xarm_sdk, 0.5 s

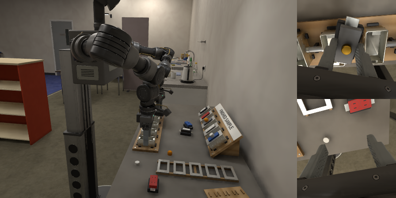R 387 -363 208, 0 0 -100, 2 -100 0, 70. L 387 207 137, 5 0 -100, -29 -96 -1, 32. Base. Camera 500 -1132 619, -14 95 -29, 99 15 2
right.set_servo_cartesian([386.8, -362.8, 207.5, -179.8, -0.1, 1.2])
right.set_gripper_position(544)
left.set_servo_cartesian([386.8, 207.2, 136.7, -179.2, -3.0, -16.8])
left.set_gripper_position(248)
base.move(0.0, 0.0, 0.0)

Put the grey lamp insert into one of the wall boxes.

right.set_servo_cartesian([386.8, -363.6, 206.9, -179.8, -0.1, 1.1])
left.set_servo_cartesian([340.6, 135.0, 120.1, -179.9, -3.7, 0.3])
left.set_gripper_position(166)
base.move(0.1, 0.0, 0.0)
